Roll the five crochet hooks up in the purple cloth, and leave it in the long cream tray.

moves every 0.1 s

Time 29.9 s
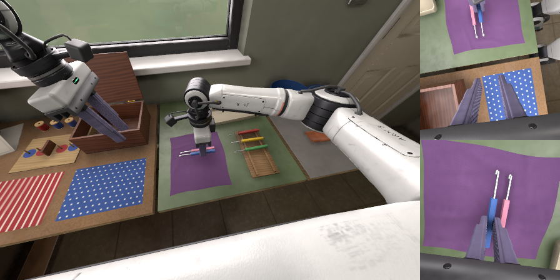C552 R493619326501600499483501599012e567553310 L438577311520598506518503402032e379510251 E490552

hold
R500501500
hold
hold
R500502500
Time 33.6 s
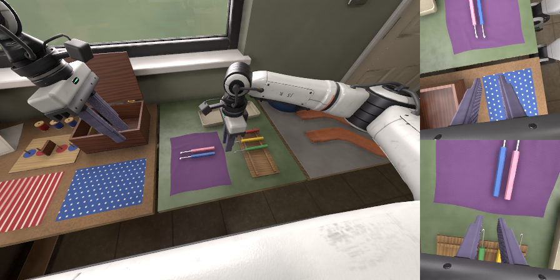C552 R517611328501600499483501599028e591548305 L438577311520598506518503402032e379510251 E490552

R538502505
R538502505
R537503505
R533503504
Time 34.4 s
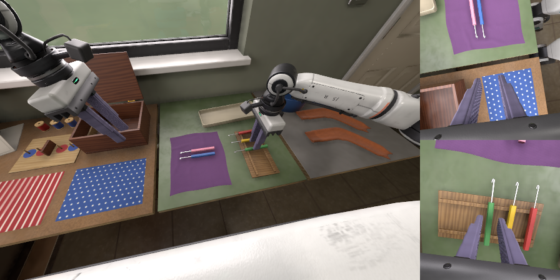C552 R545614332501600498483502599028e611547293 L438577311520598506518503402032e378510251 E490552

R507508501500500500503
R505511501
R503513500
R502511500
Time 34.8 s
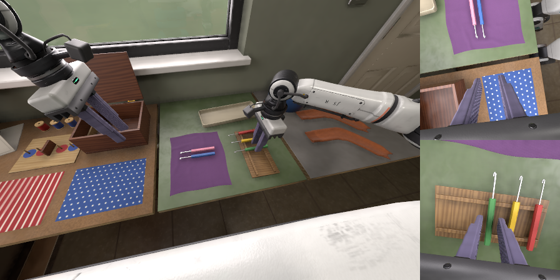C552 R547618332501600498483502599029e612548291 L438577311520598506518503402032e379510251 E490552

R502508500500500500497
R501504500
hold
hold
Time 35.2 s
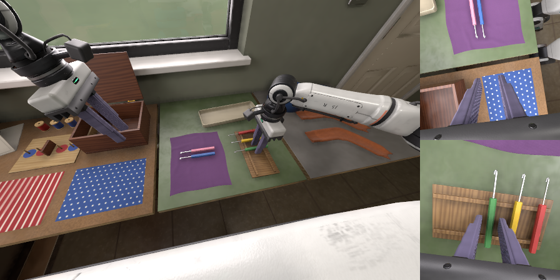C552 R548620332501600498483502599026e612549291 L438577311520598506518503402032e379510251 E490552

R500500500500500500491
hold
hold
hold
R500499500500500500492
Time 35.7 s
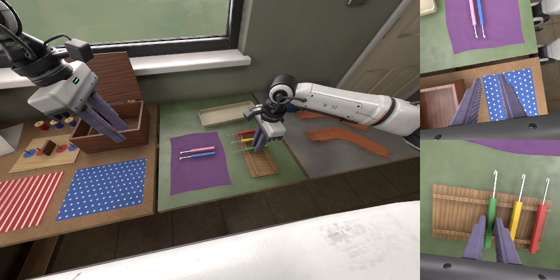C552 R548620332501600498483502598017e612549291 L438577311520598506518503402032e379510251 E490552

hold
hold
hold
R500500500500500500496
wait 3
R499495500
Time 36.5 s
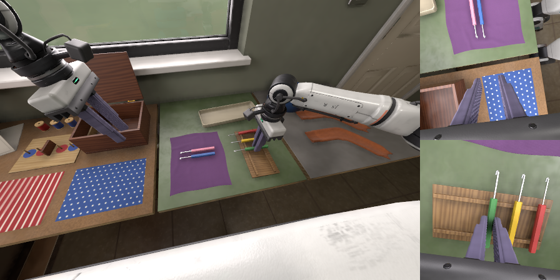C552 R548620332501600498483502598012e612549291 L438577311520598506518503402032e379510251 E490552

R499489499
R499485499501500500500
R498485499
R493489499500500499500
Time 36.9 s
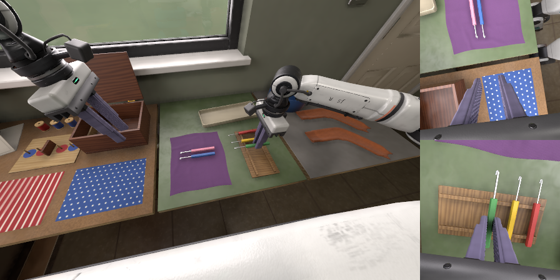C552 R547614332501600499483501599012e613547291 L438577311520598506518503402032e379510251 E490552

R486493499
R478495498
R471495497
R466497498
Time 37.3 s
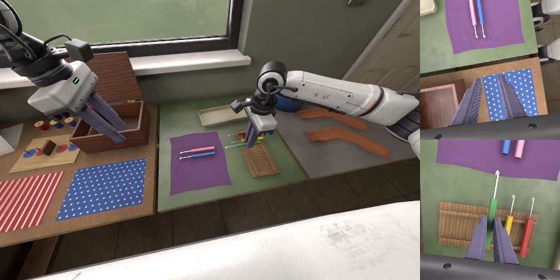C552 R536611331502600499483501599012e606547296 L438577311520598506518503402032e379510251 E490552

R463498498e472500518
R462499499e471499517
R464499499
R465500499
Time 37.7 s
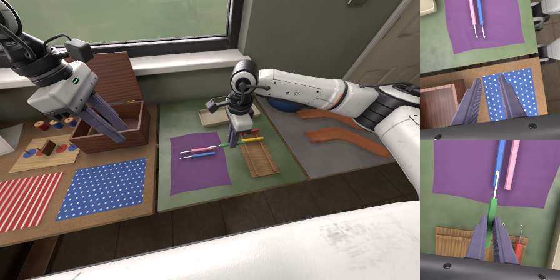C552 R520611330502600499483502599012e593548304 L438577311520598506518503402032e379510251 E490552

R464501499
R462503499
R462505499
R465506499
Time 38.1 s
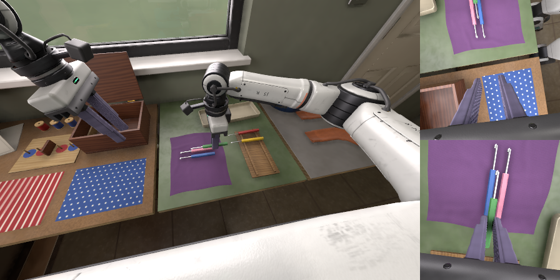C552 R503612330502600499483502599012e577549309 L438577311520598506518503402032e379510251 E490552

R469506499
R475506499
R483506499
R491507499
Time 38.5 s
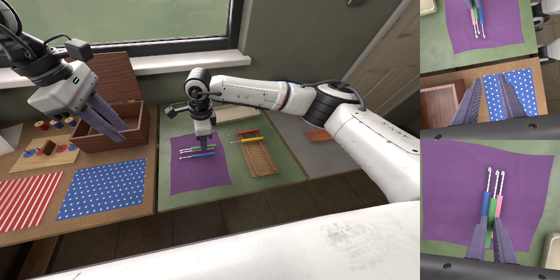C552 R493615329502600499483501599012e567550310 L438577311520598506518503402032e379510251 E490552

R496509500
R498509500
R499507499
R500504500
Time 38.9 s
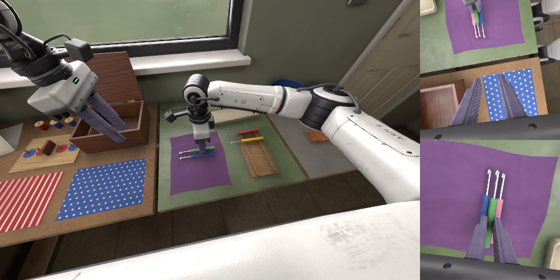C552 R492619329501600499483501599012e566552310 L438577311520598506518503402032e379510251 E490552

hold
hold
hold
R500501499
R500502499
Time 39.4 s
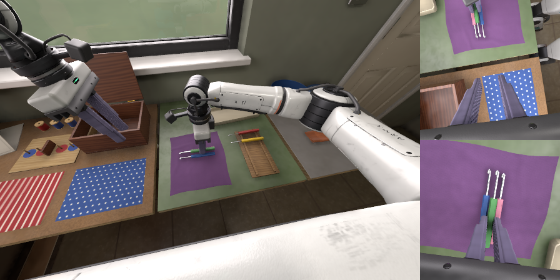C552 R493619329501600499483501599012e566552310 L438577311520598506518503402032e379510251 E490552

R500504500
R500504500500501501500
R500504499
R500503499
